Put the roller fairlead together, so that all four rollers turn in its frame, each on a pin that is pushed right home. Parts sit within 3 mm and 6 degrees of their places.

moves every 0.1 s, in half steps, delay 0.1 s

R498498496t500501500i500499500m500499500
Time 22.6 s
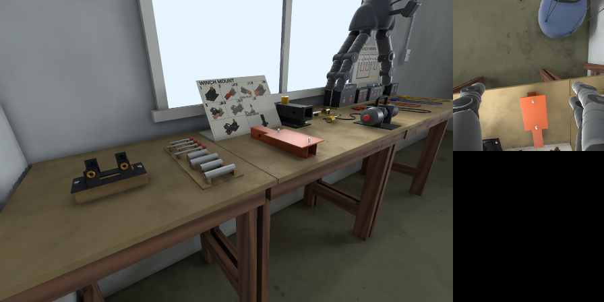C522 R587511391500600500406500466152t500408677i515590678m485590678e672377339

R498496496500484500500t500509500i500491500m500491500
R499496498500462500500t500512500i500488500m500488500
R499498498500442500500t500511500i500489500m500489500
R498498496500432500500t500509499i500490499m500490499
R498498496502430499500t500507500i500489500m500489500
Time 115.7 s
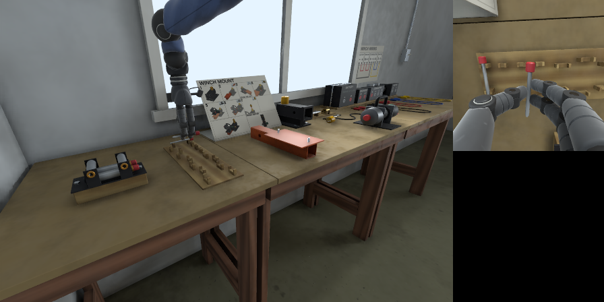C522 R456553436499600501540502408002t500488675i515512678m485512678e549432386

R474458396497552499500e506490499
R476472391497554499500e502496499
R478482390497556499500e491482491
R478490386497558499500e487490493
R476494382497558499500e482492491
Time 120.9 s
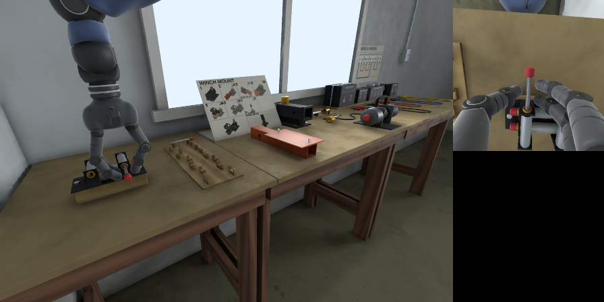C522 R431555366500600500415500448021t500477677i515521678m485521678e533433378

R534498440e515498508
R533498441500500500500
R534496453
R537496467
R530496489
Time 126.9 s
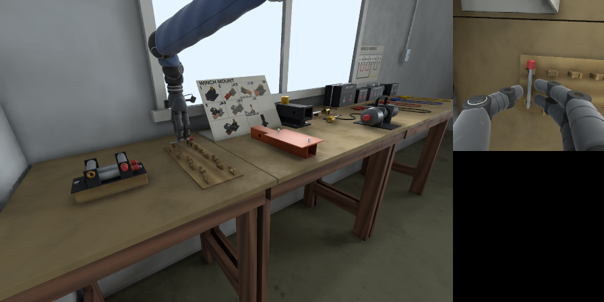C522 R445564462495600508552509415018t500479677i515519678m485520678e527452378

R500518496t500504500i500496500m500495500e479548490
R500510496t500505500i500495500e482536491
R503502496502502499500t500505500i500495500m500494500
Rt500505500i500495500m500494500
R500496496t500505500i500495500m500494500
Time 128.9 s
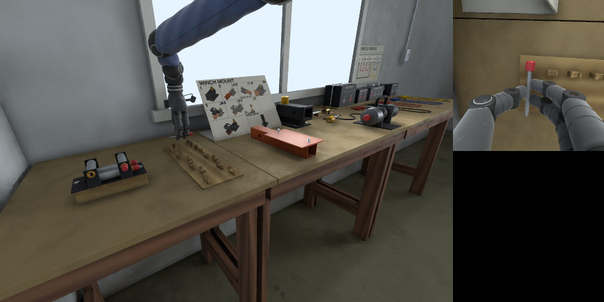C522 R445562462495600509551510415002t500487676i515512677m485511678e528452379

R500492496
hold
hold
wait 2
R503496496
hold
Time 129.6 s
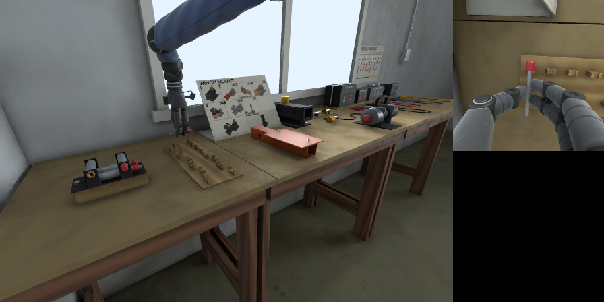C522 R445560462495600508551510415002t500487676i515512677m485511678e528451379

hold
hold
R495480478500506500500
R492462459499514498500
R490444437499522498500
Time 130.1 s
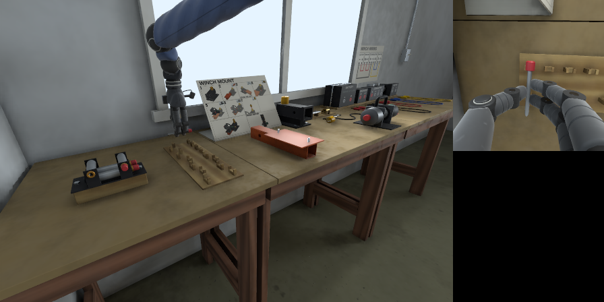C522 R444557460495600508549510413002t500487676i515512677m485511678e529450379

R488438423497528499500
R483438410497532499500
R481446402496536497500e505460493
R479458396495538498500e500452487
R479470394495540498500e491452482
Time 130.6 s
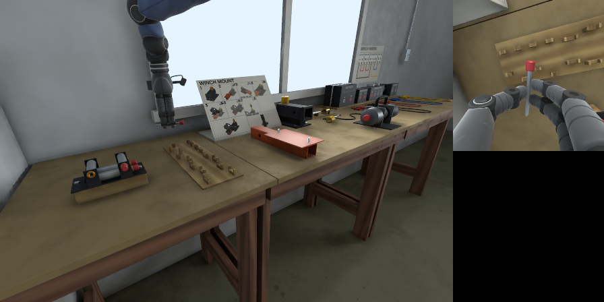C522 R440542438498600509522509403002t500487676i515512677m485511678e537436381

R478484392495540498500e487468484
R475492389496542500500e483474484
R475498389496542500500e482486487
R473496390496540500500e476486483
R472500388496540500500e473490482
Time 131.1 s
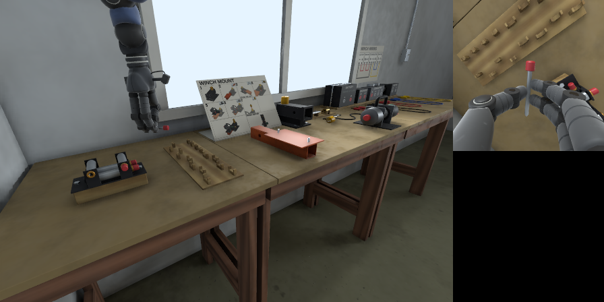C522 R435539410501600506485506401002t500487676i515512677m485511678e537425378

R474500388496542500500e474494484
R475500389496542500500e473492482
R478502390496542500500e474498484
R478506390496540500500e478514491
R478512392496540502500e478522496
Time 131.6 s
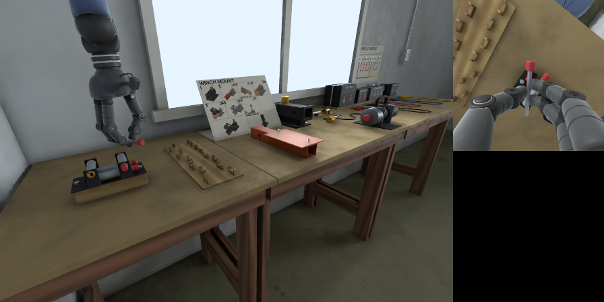C522 R428540381502600503449504414002t500487676i515512677m485511678e531421373

R479518396496540502500e470508486
R479526396496540502500e467512483
R478532399496538502500e468530490
R478538413496534502500
R477540442498526501500
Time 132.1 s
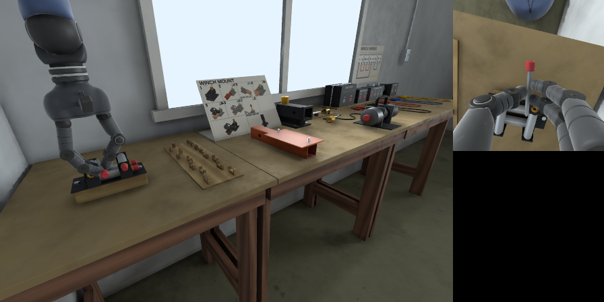C522 R422547353501600501422501438002t500487676i515512677m485511678e524424370

R479538472498518501500
R484526499
R487516514
R493504513
hold
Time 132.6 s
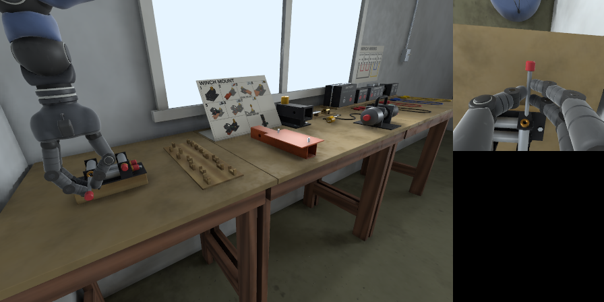C522 R417555350501600499415501447002t500487676i515512677m485511678e518433369

hold
hold
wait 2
R500498500
hold
hold
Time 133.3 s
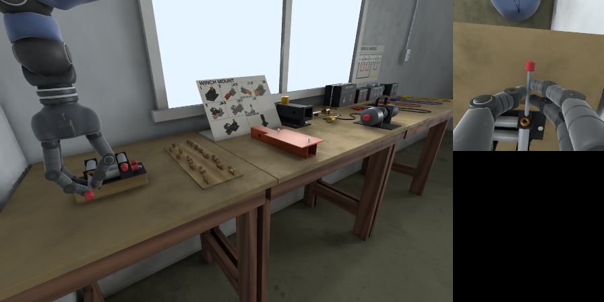C522 R417555351501600500415500447002t500487676i515512677m485511678e518433369

hold
R500498504
R497500511
R492498515
R489498517
R487496518
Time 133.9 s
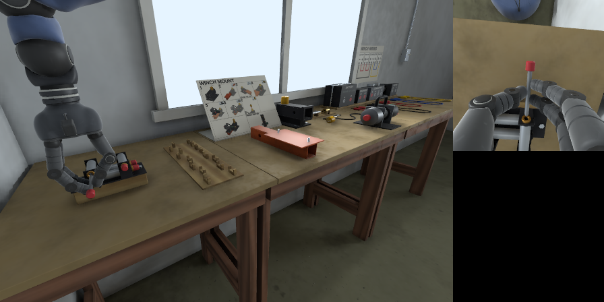C522 R416555353501600500415500447002t500487676i515512677m485511678e518434369

R489498517
R489498517
R489498517t500515493i500488495m500487495
Rt500505498i500496498m500496498
R498498501t500499500i500501500m500501500
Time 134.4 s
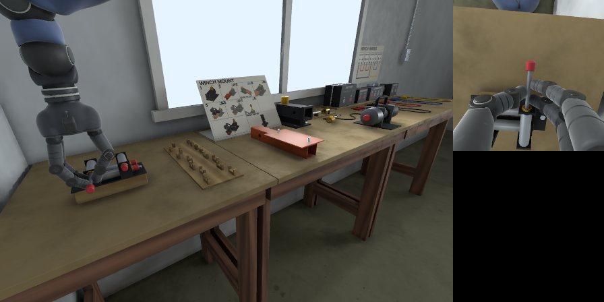C522 R413555358501600499415500447002t500487676i515512677m485511678e516435368

Rt500498500i500502500m500502500
Rt500497500i500503500m500503500
Rt500496500i500504500m500504500
Rt500492500i500507500m500508500
Rt500494500
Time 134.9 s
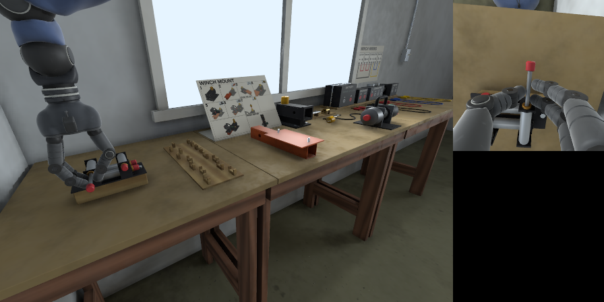C522 R413555359501600500415500447009t500483676i515515678m485514678e516435368

hold
Ri500502500
hold
hold
R508498485500502500500
R517500471502504499500e506498504
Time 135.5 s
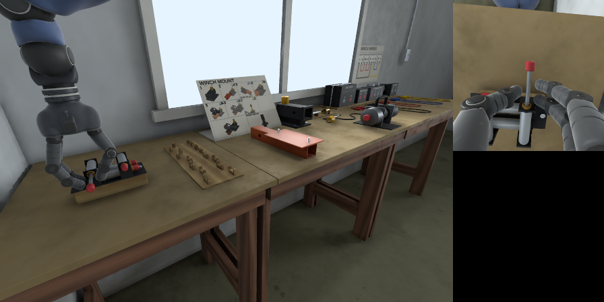C522 R413555359501600500415500447021t500477676i515521678m485521678e516435368

R527500457e513494507
R535496446e520496512
R539496440500500500500e521498514
R539498440e518502513
R537498450e517500511
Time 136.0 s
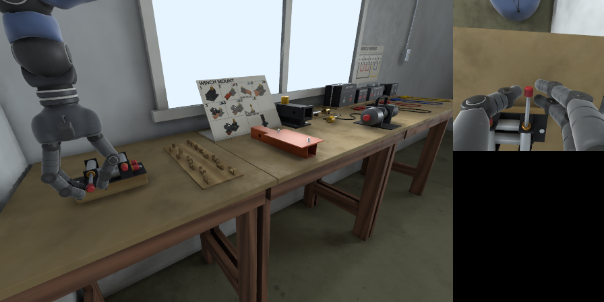C522 R420555347500600501414501448021t500477676i515521678m485521678e520433370

R536498466
R530496489
R523496506
R508498516
R496498518
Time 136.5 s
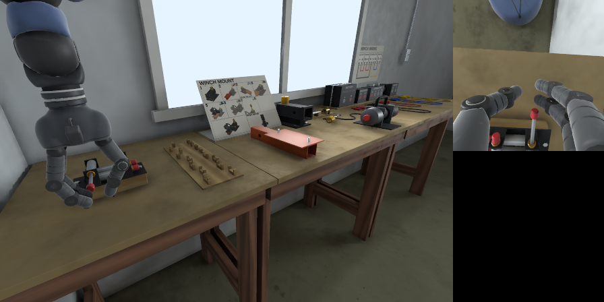C522 R428555341500600501414501448021t500477676i515521678m485521678e525432373

R489498517
R488496515
R487494518
R483492524
R481496530
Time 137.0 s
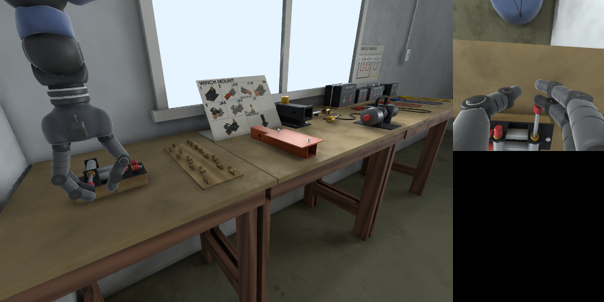C522 R426555346501600500414501448021t500477676i515521678m485521678e524432373

R480498535
R477498539m500501500e490500494
R475498544e487500491
R477498539
R483498529
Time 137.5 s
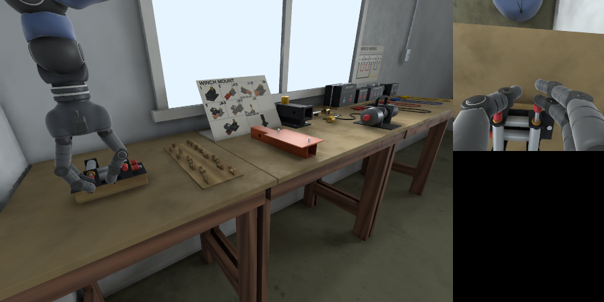C522 R421555356501600500415501447021t500477676i515521678m485521678e521433371

R488496520
R490496516
hold
hold
R506492490
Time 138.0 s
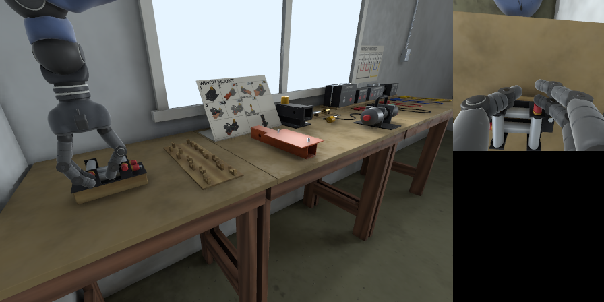C522 R419555359501600500415501447021t500477676i515521678m485521678e520433370

R515482472
R524456459
R526430453t500495500i500505500m500505500e523456502
R522412460t500487500i500514500m500513500e521438494
R517408467t500479500i500521500m500521500e515414477
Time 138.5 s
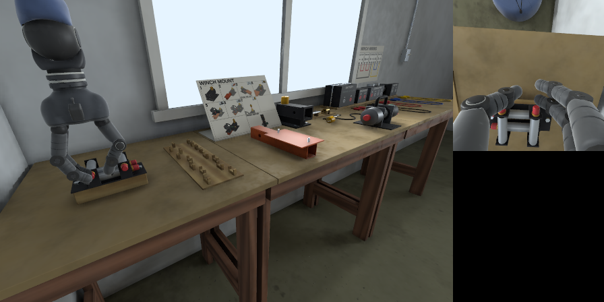C522 R423547352500600501414501448023t500476676i515522678m485522678e525427372

R511422478t500474500i500526500m500526500e512424476
R508444485t500477500i500524500m500523500e511454486
R504470494i500516500
hold
hold
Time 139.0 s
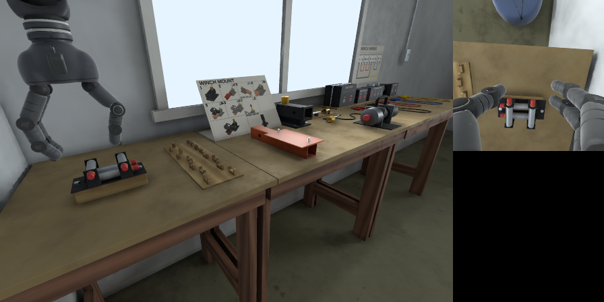C522 R426529347500600501414501448085t500445677i515553678m485553678e528411367

hold
hold
hold
R500498496
R500498496
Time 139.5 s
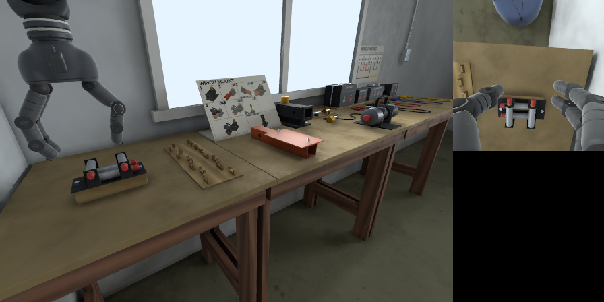C522 R426529347501600500414501448089t500443676i515555678m485555678e528411367

hold
hold
hold
hold
hold
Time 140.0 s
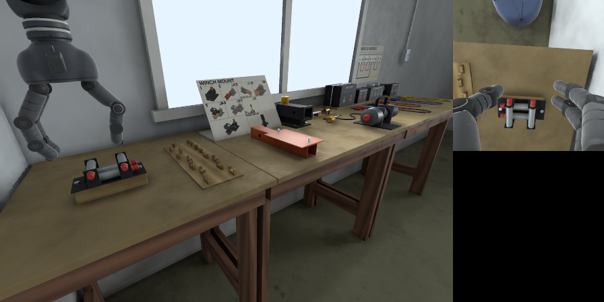C522 R426529347501600500414501448089t500443676i515555678m485555678e528411367

done
